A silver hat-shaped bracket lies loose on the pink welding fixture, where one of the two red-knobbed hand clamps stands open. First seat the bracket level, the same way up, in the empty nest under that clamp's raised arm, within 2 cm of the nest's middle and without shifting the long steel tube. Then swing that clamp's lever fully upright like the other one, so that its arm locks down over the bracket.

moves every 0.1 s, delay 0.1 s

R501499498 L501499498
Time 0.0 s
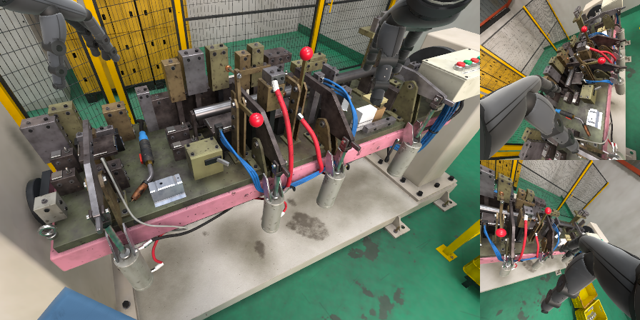C544 R554548351500600500535500594096t517487622i529606624m506607625r482607621e601526278 L430548364500600500465500406096t517513622i529394623m506393625r482393621e376551306

R501501498 L501501498
R501507498e501502498 L501506498e500507500
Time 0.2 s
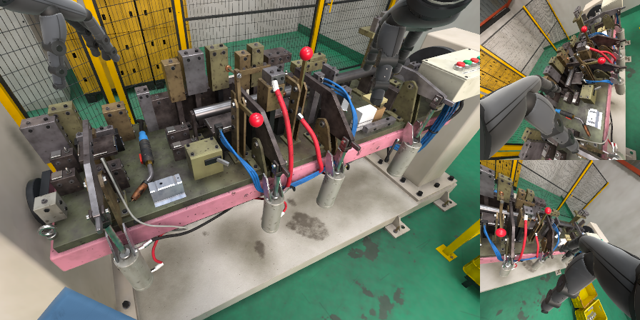C544 R554548351500600500535500594096t517487622i529606624m506607625r482607621e601526278 L430548364500600500465500406096t517513622i529394623m506393625r482393621e376551306

R501514498e501506497 L500513498e500514500
R501520498e501512498 L500520498e499519499
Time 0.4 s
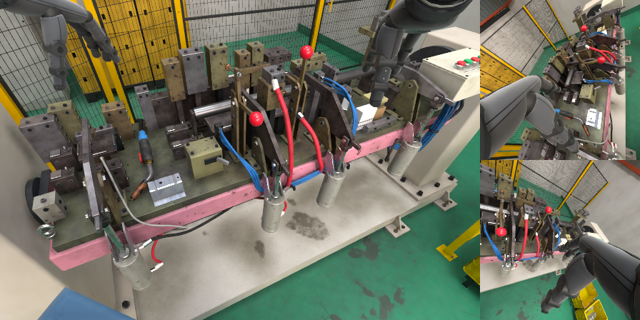C544 R554549351500600500535500594096t517487622i529606624m506607625r482607621e601524278 L430548364500600500465500406096t517513622i529394623m506393625r482393621e375551305

R501523499e502515498 L501523498e497519497
R501523498e501517499 L501522498e498520498
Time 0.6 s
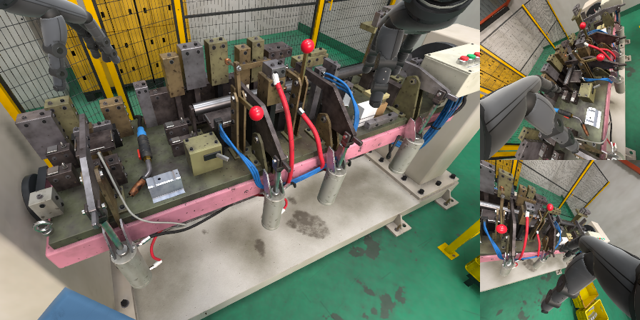C544 R554550351500600500535500594096t517487622i529606623m506607625r482607621e602523277 L430549364500600500465500406096t517513622i529394623m506393625r482393621e374550304

R501521498e501518500 L501521498e500521500
R501517498e500515500 L501517498e500518501
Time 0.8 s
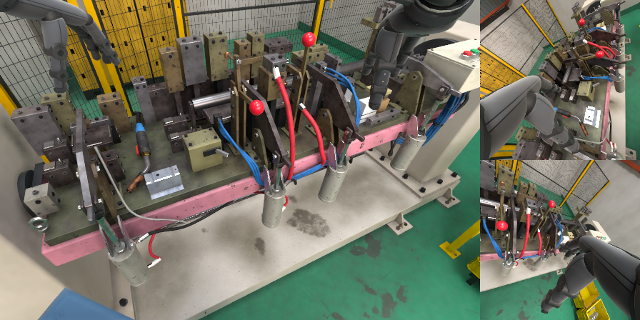C544 R554550351500600500535500594096t517487622i529606624m506607625r482607621e602522276 L430550363500600500465500406096t517513622i529394623m506393625r482393621e374550304

R501517498e500516500 L501517498e500518501
R500519498e500518501 L500520498e500521501
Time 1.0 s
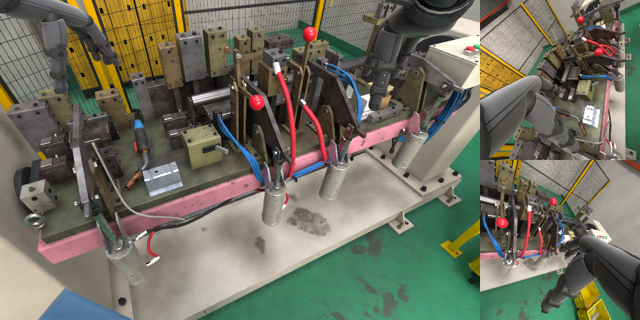C544 R553550351500600500535500594096t517487622i529606624m506607625r482607621e602521276 L430549363500600500465500406096t517513622i529394623m506393625r482393621e373549303

R500518498e500517501 L500519498e500520501
R501517498e500516500 L500517498e500518501
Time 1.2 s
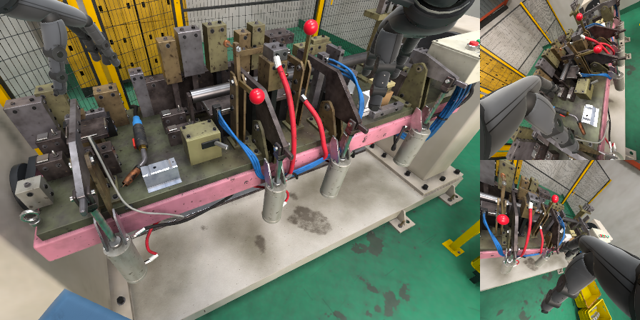C544 R553550350500600500535500594096t517487622i529606623m506607625r482607621e602521276 L430550363500600500465500406096t517513622i529394623m506393625r482393621e373549302

R501515498e500515500 L501514498e502520505
R501508498e499510500 L501508498e504516506
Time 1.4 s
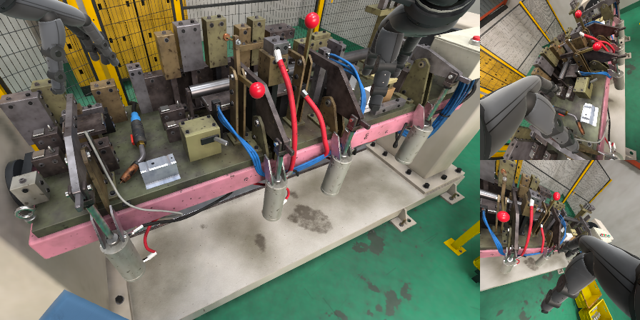C544 R553549350500600500535500594096t517487622i529606624m506607625r482607621e602519275 L430548362500600500465500406096t517513622i529394623m506393625r482393621e373548303

Re499502500 L501501498
hold
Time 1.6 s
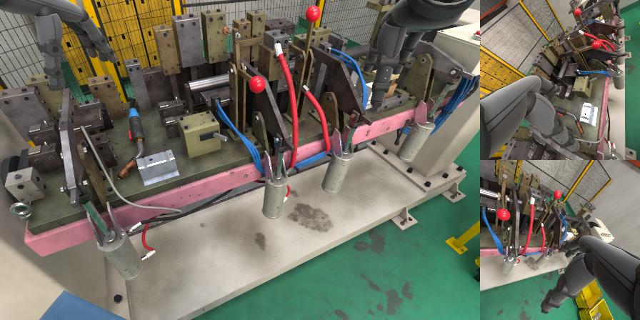C544 R553547350500600500535500594096t517487622i529606624m506607625r482607621e602518274 L430547362500600500465500406096t517513622i529394623m506393625r482393621e373548303

hold
hold
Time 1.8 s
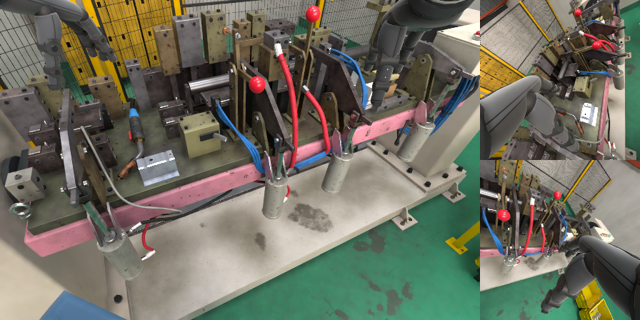C544 R553548350500600500535500594096t517487622i529606624m506607625r482607621e602518275 L430547362500600500465500406096t517513622i529394623m506393625r482393621e373548303

R501500498
hold
Lr501507501
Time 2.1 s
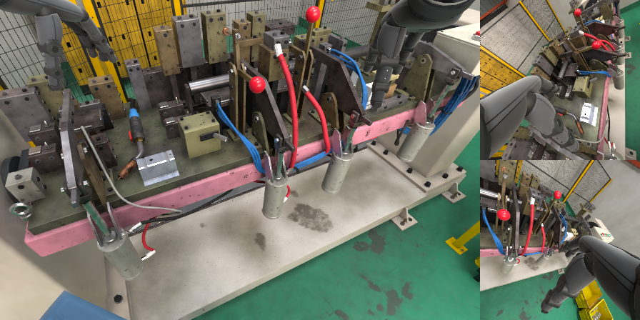C544 R553548350500600500535500594096t517487622i529606624m506607625r482607621e602518275 L430547362500600500465500406096t517513622i529394623m506393625r482393621e373548303

Lr503532498
Lr505561475
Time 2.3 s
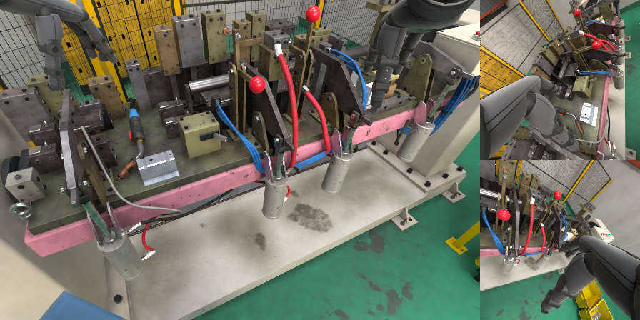C544 R553548350500600500535500594096t517487622i529606624m506607625r482607621e602518275 L430547362500600500465500406096t517513622i529394623m506393625r483405622e373548303

Lr504556450
Lr502530454
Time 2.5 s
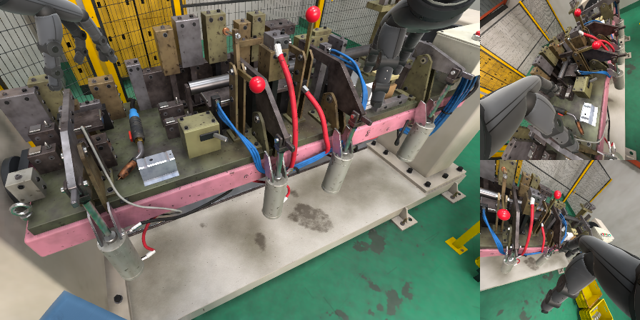C544 R553548350500600500535500594096t517487622i529606624m506607625r482607621e602518275 L430547362500600500465500406096t517513622i529394623m506393625r487454596e373548303

hold
Lr500501493
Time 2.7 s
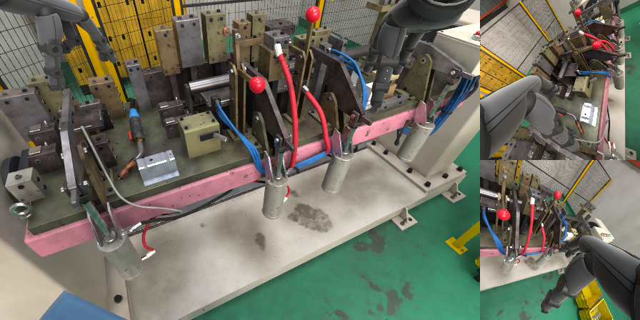C544 R553548350500600500535500594096t517487622i529606624m506607625r482607621e602518275 L430547362500600500465500406096t517513622i529394623m506393625r487460572e373548303

Lr500500495
hold
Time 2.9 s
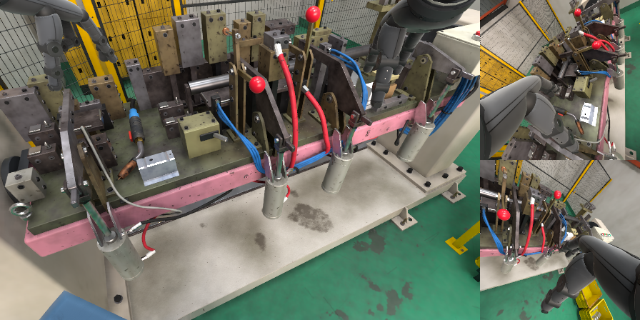C544 R553548350500600500535500594096t517487622i529606623m506607625r482607621e602518275 L430547362500600500465500406096t517513622i529394623m506393625r487461570e373548303

L501501500500498500500r500499497
L502505505501495499500e500500500
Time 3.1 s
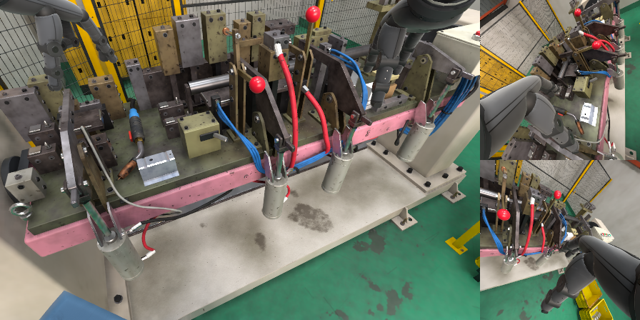C544 R553548350500600500535500594096t517487622i529606623m506607625r482607621e602518275 L430548362500600500466500406096t517513622i529394623m506393625r487460567e373548303

L504510510501491497500e499500499
L505515515501487496500e500499500
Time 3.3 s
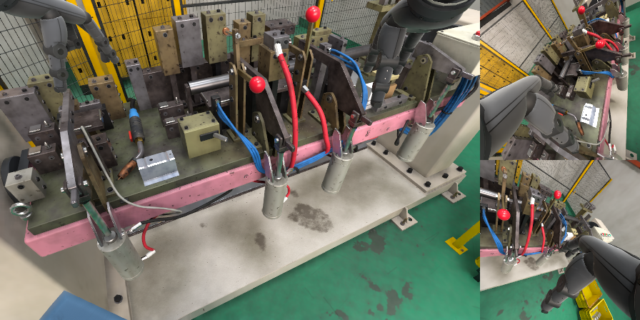C544 R553548350500600500535500594096t517487622i529606623m506607625r482607621e602518275 L430550365502600500472501404096t517513622i529394623m506393625r487460567e373548303

L506519519502484495500e500499500
L505523521503483494500e499499498
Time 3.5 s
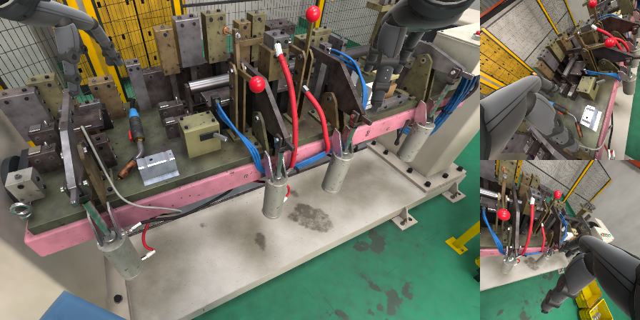C544 R553548350500600500535500594096t517487622i529606623m506607625r482607621e602518275 L432555370506600502484503401096t517513622i529394623m506393625r487460567e373548302

L504529521504482493500e498499497
L503532521505482493500e498499497
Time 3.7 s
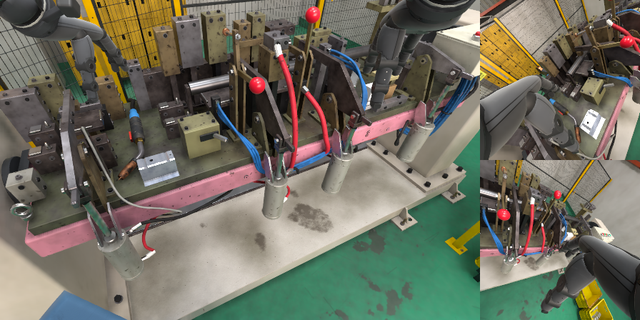C544 R553548350500600500535500594096t517487622i529606623m506607625r482607621e602518275 L433562375510599505498505400096t517513622i529394623m506393625r487460567e372548302

L502535520506482492500e498500497
L501536518506484491500e497499496
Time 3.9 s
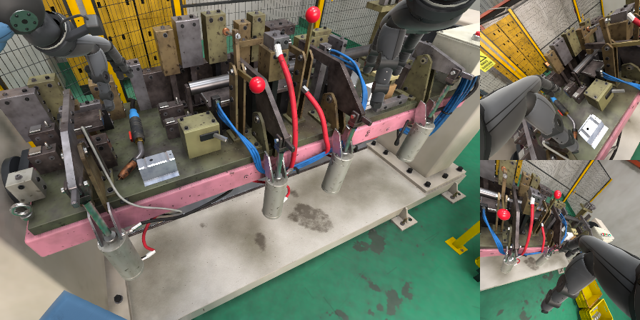C544 R553548350500600500535500594096t517487622i529606623m506607625r482607621e602518275 L433570380515598511512509401096t517513622i529394623m506393625r487460567e372547301

L501537513506486491500e497500496
L500537509506488491500e497499496
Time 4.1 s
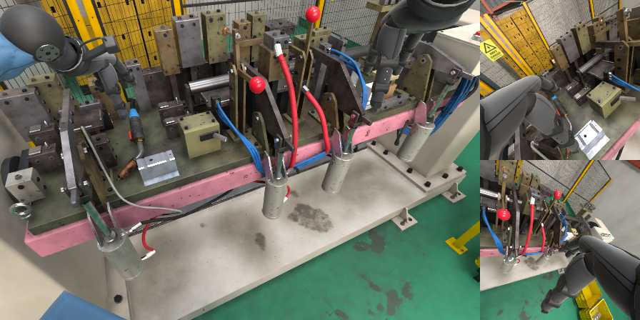C544 R553548350500600500535500594096t517487622i529606623m506607625r482607621e602518275 L434578384520596517524512404096t517513622i529394623m506393625r487460567e371547300

L499535504505490491500e497500495
L499533500504492491500e498502496
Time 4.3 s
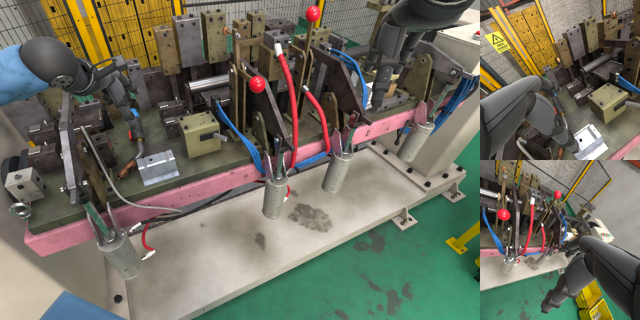C544 R553548350500600500535500594096t517487622i529606623m506607625r482607621e602518275 L434586385526594522532513406096t517513622i529394623m506393625r487460567e370547298

L500530497503494492500e498500497
L500525495501496493500
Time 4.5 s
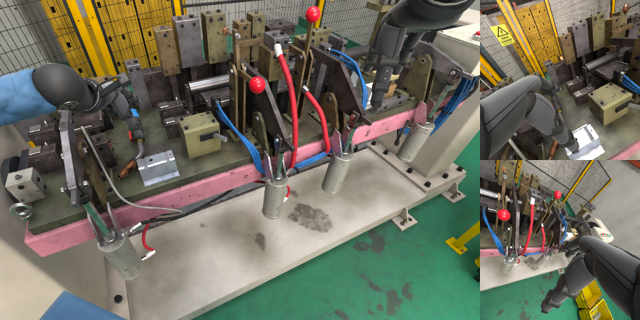C544 R553548350500600500535500594096t517487622i529606623m506607625r482607621e602518275 L434593385530592525537513408096t517513622i529394623m506393625r487460567e369547297

L500518495501497494500
L500514495500498496500
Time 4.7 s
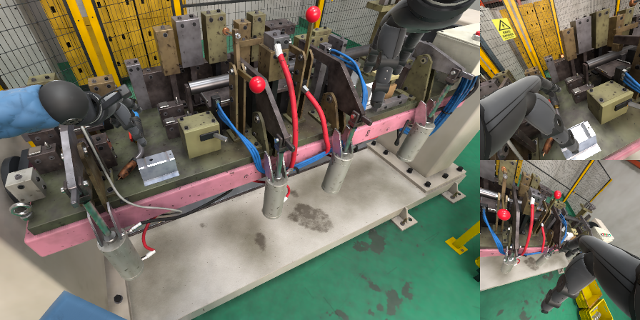C544 R553548350500600500535500594096t517487622i529606624m506607625r482607621e602518275 L433598385534590526540511409096t517513622i529394623m506393625r487460567e369547297

L501507496500499497500
hold
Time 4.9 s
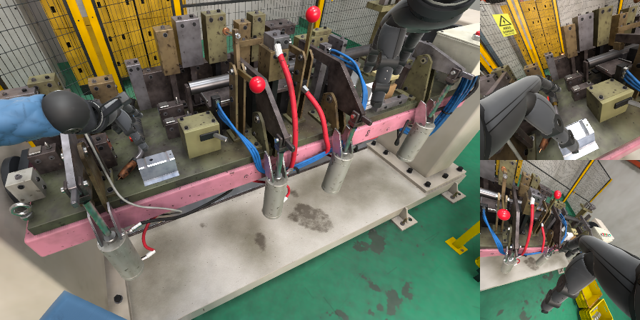C544 R553548350500600500535500594096t517487622i529606624m506607625r482607621e602518275 L434600384536589526541510409096t517513622i529394623m506393625r487460567e369547296

hold
L501498498
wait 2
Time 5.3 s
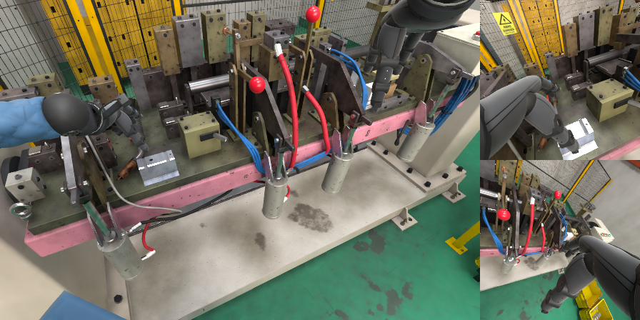C544 R553548350500600500535500594096t517487622i529606624m506607625r482607621e602518275 L434600384536589527541510409096t517513622i529394623m506393625r487460567e369547296

hold
L501498498
L501497497
hold
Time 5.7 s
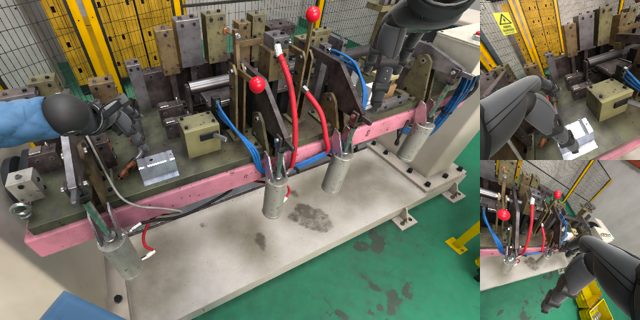C544 R553548350500600500535500594096t517487622i529606624m506607625r482607621e602518275 L434600384536589526541510409096t517513622i529394623m506393625r487460567e369547296

hold
hold
L501507499t500496501i500504501m500504500
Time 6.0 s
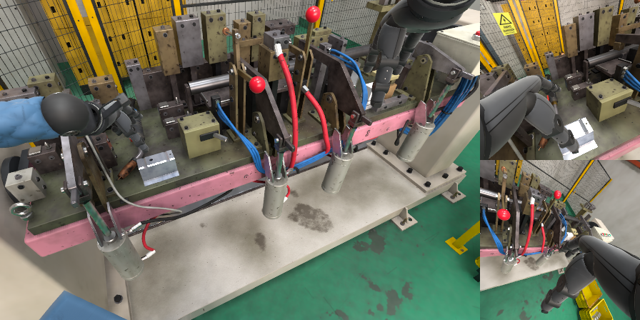C544 R553548350500600500535500594096t517487622i529606624m506607625r482607621e602518275 L434599384536589527541510409096t517513622i529394623m506393625r487460567e368547296

L501517499t500490502i499509501m500510500
L500524498t500490501i499511501m500512500
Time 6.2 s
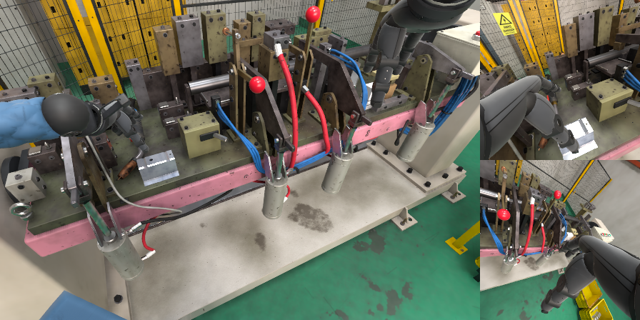C544 R553548350500600500535500594096t517487622i529606624m506607625r482607621e602518275 L434602384536589526541510409096t517510623i529397624m506395625r487460567e369548297

L500527498t500488500i499512500m500512500
L501523498t500495501i500501500m500501500
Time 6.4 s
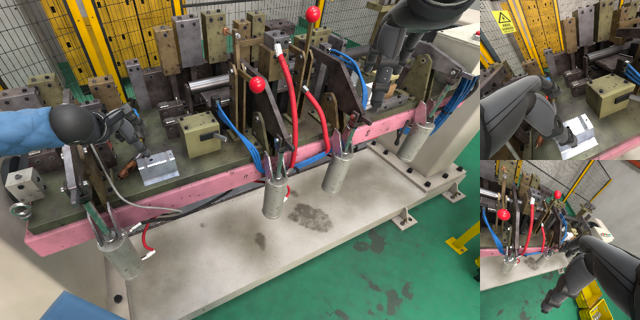C544 R553548350500600500535500594096t517487622i529606624m506607625r482607621e602518275 L434608384536589526541510409082t517503624i528405625m506404625r487460567e370550297

L501515499t500482501i499508501m500508500r500500498
L500506499t500497500i500503500m500504500r500501500
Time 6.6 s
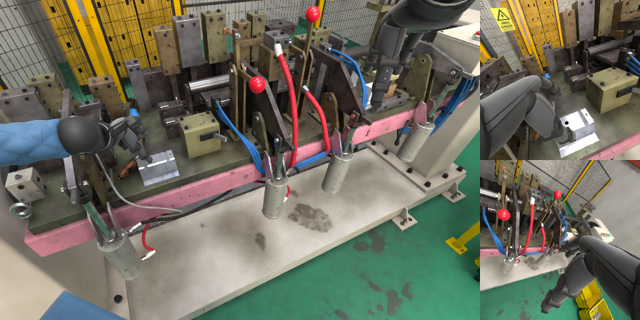C544 R553548350500600500535500594096t517487622i529606623m506607625r482607621e602518275 L434613384536589526541510409075t517498624i528407625m506406625r487460567e370551298

Lt500488499i500507500m500507499r500500499
L501499498500501501500t500505499i500498499m500501500r500500501
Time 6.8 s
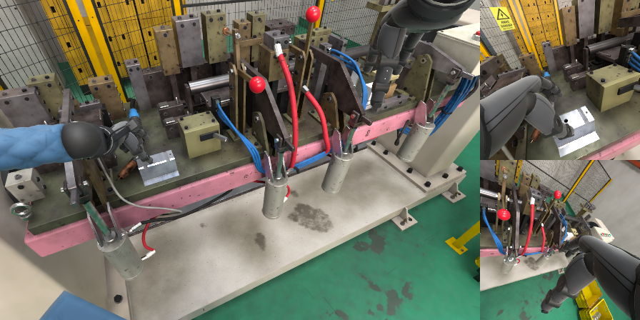C544 R553548350500600500535500594096t517487622i529606624m506607625r482607621e602518275 L434614384536589527541510409063t517491624i527412625m506411625r487460566e370552298

Li500499499m500499500
Li500498500
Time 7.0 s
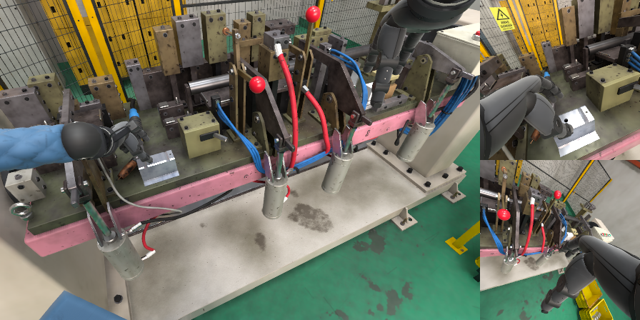C544 R553548350500600500535500594096t517487622i529606623m506607625r482607621e602518275 L434614384536590526540510409062t517491624i527412625m506412624r487460566e370552298

L500499498t500501500i500502500m500501500
L500506498501499500500
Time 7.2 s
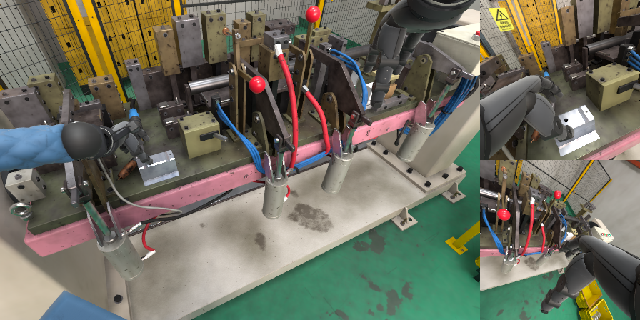C544 R553548350500600500535500594096t517487622i529606624m506607625r482607621e602518275 L434614384536590526540510409067t517495624i527411625m506411624r487460567e370552298

L500515497t500497500m500503500
L501520498t500497500i500501500m500501500
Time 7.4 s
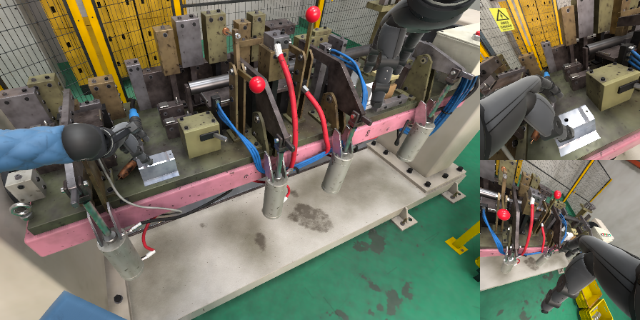C544 R553548350500600500535500594096t517487622i529606624m506607625r482607621e602518275 L434617384536589527541511409065t517494624i527413625m506413624r487460567e371553298

L500521499t500491500i500504500m500504500r500500498e504506505
L501518498t500499500i500502500m500501500r500499500
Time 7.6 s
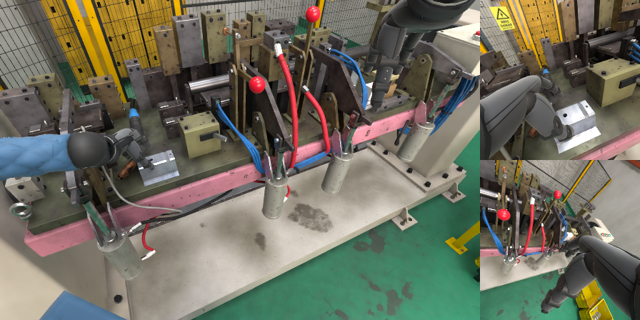C544 R553548350500600500535500594096t517487622i529606623m506607625r482607621e602518275 L433622383536589527541511409062t517492624i527413625m506414624r487460567e372555299

L501512498t500492500i500505500m500505500r500500499
L501506498t500503500i500500501m500501500r500500501
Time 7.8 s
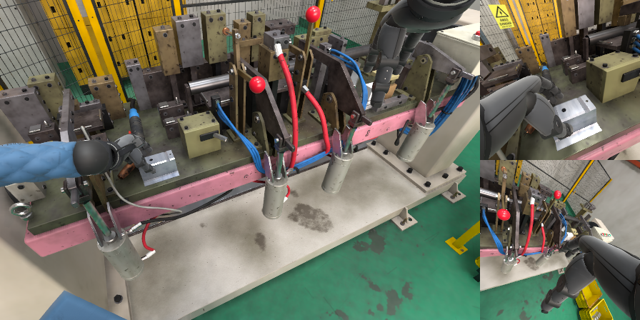C544 R553548350500600500535500594096t517487622i529606624m506607625r482607621e602518275 L434626383536589527541511409056t517489624i527416625m506415624r487459566e372556300

L500500499i500499500m500499500
Lm500498500
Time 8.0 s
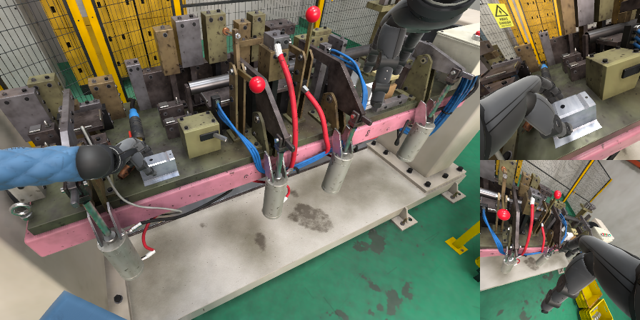C544 R553548350500600500535500594096t517487622i529606624m506607625r482607621e602518275 L434627383536589527541511409054t517488624i527416625m506417624r487460566e372556300

Lt500497500i500501500m500503500
Lt500491500i499507500m500510500
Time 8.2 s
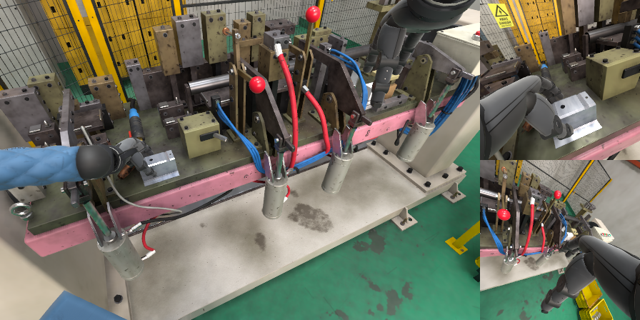C544 R553548350500600500535500594096t517487622i529606624m506607625r482607621e602518275 L434627383536589527541511409058t517490624i527416625m506416624r487460566e372556300

Lt500489500i499512500m500512500
Lt500497500i500501500m500501500
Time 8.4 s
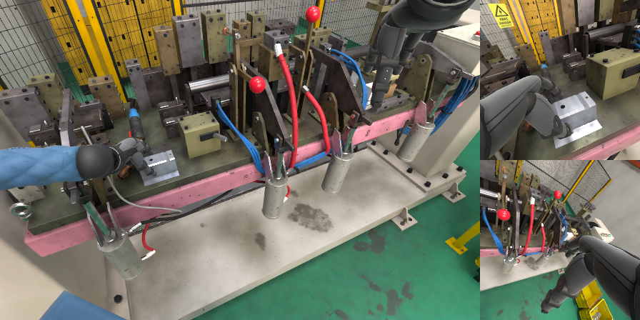C544 R553548350500600500535500594096t517487622i529606623m506607625r482607621e602518275 L433627383536589527541511409047t517485624i527420625m506422625r487460567e372556300

Lt501485497i500505499m500506498r500500498
Lt502470492i499511498m500513496r500500497
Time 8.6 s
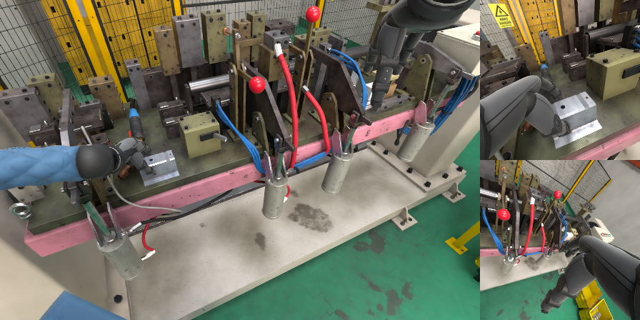C544 R553548350500600500535500594096t517487622i529606624m506607625r482607621e602518275 L433627383536589527541511409046t517484624i526422625m506422625r487460566e372556300

L501496498t503462487i499518496m500519494
L501487498t504464488r500500497
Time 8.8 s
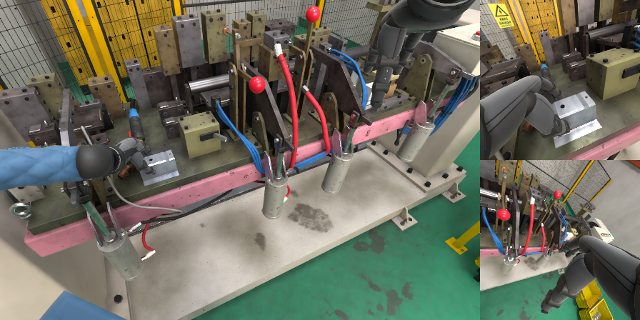C544 R553548350500600500535500594096t517487622i529606624m506607625r482607621e602518275 L433627383536589527541511409042t517481623i526423625m506422624r487460564e372556300

L501475499t504462487i498521495m500523493r500500497
L501461499r500500497
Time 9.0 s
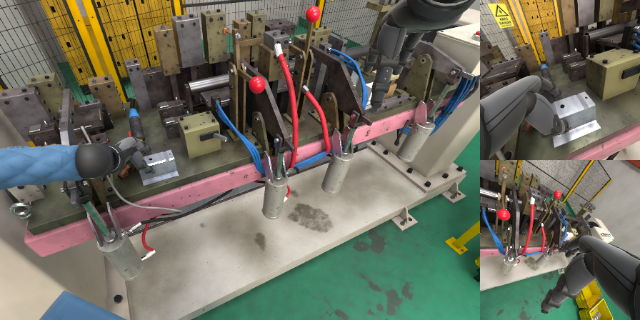C544 R553548350500600500535500594096t517487622i529606623m506607625r482607621e602518274 L434624383536589527541511409041t516480623i526423624m506423625r487460563e372554299

L499452499r500500497
L500450499
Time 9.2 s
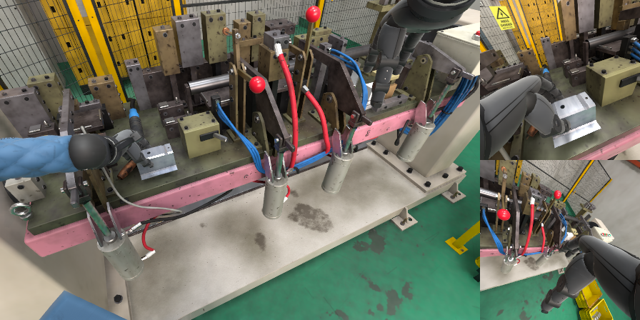C544 R553548350500600500535500594096t517487622i529606624m506607625r482607621e602518274 L434615383536589527541511409041t516481624i526424624m506423624r487460561e370550297

L501454498500500499500t506461486r500499497
L501465498
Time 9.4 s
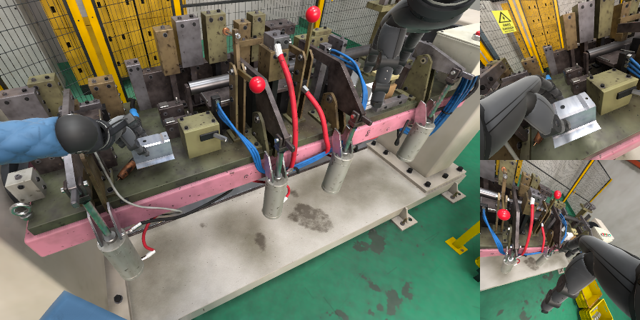C544 R553548350500600500535500594096t517487622i529606624m506607625r482607621e602518275 L433604383536589527541511409041t516481624i526424624m506423624r487460559e369547296

L501477499
L501487499m500521493r500499499
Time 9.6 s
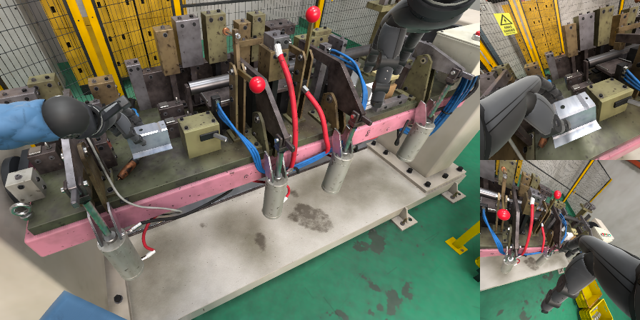C544 R553548350500600500535500594096t517487622i529606623m506607625r482607621e602518275 L433598383536589527541511409041t516481624i526424624m506424624r487459558e368546295

hold
hold
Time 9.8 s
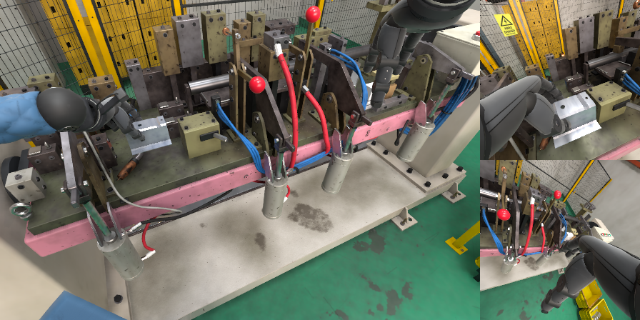C544 R553548350500600500535500594096t517487622i529606623m506607625r482607621e602518275 L434596383536589527541511409041t516481624i526424624m506424624r487458557e368545295

hold
L504496507
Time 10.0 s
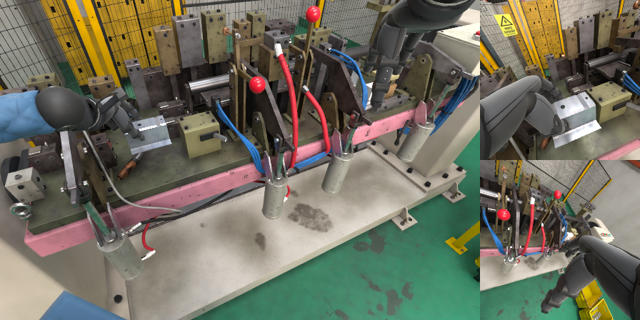C544 R553548350500600500535500594096t517487622i529606623m506607625r482607621e602518275 L434596383536589527541511409041t516481624i526424624m506424624r487458557e368545295

L508493518
L512489529
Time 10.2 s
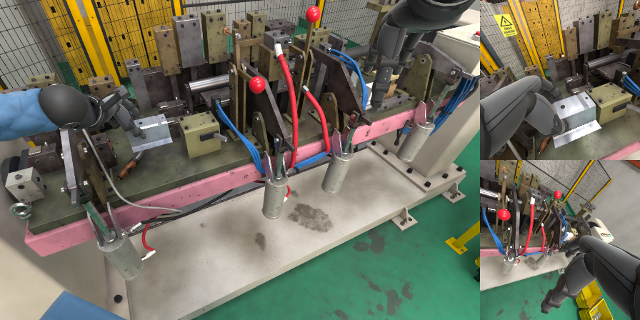C544 R553548350500600500535500594096t517487622i529606624m506607625r482607621e602518275 L435595387536589527541511409041t516481624i526424624m506424624r487458557e370548299

L515487536
L517486540
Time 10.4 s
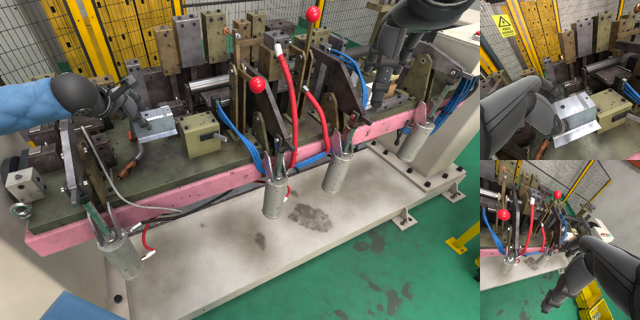C544 R553548350500600500535500594096t517487622i529606624m506607625r482607621e602518275 L438593396536589527541510409041t516481624i526424624m506424624r487458557e375551304

L518484542500500499500e530509533
L517484542
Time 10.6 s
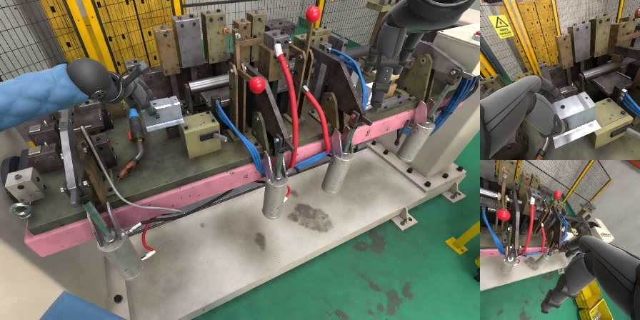C544 R553548350500600500535500594096t517487622i529606624m506607625r482607621e602518274 L442590405537589526541509409041t516481624i526424624m506424624r487458557e381553311

L518484542
L520486542
